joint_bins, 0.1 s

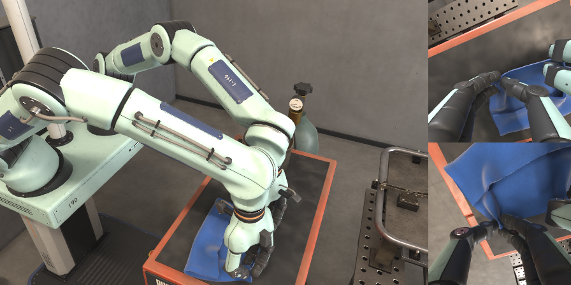R joints -6 48 0 74 -43 69 -68, 715 -187 35, 5 0 -100, 39 92 2, 0, tips 0 -12 177, 15 11 180, -15 7 179. L joints -31 65 -14 55 -30 78 78, 712 -59 36, 5 1 -100, -30 -95 -2, 0, tips 0 11 178, 15 -6 179, -15 -12 179. Torso joints 530. Camera 827 -612 701, -34 73 -59, 91 42 0

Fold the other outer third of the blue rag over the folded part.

126 122 127 136 127 121 134 0 128 125 128 128 126 127 128 128 128 125 122 128 139 129 119 134 0 128 127 128 128 128 128 128 129 127 128
